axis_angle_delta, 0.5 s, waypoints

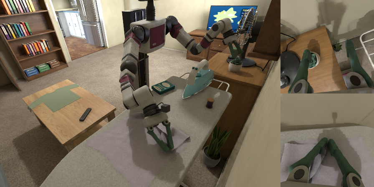R 604 -630 911, 77 -35 -53, -41 -91 0, 2. L 605 194 991, 61 -11 -78, -11 -99 5, 100. Camera 765 -923 1367, -56 60 -57, 76 65 -6

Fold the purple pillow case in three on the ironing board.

right position: -0.1 -0.5 -0.4; rotation: -0.86 0.13 -0.49 0.2; gripper: 2.0
left position: 0.0 0.0 0.0
